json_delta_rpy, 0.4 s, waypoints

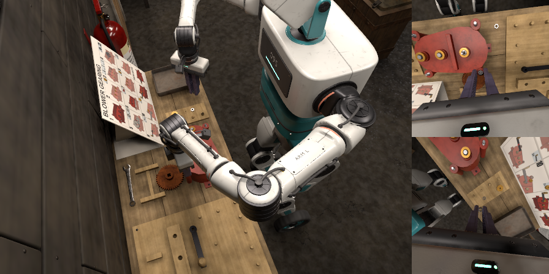R 357 -202 948, 0 0 -100, 75 -67 0, 12. L 469 102 916, 0 0 -100, -7 100 0, 21. Base. Camera 459 559 1824, -8 -52 -85, -96 27 -7

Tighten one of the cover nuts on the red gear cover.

{"right": {"position": {"x": 0.0, "y": -0.1, "z": -0.5}, "grip": 0.00}, "left": {"position": {"x": 0.0, "y": -0.4, "z": -0.7}, "rotation": {"roll": -0.1, "pitch": 0.1, "yaw": 53.8}}, "base": {"forward": -0.1, "left": 0.0, "turn_left": 0.0}}
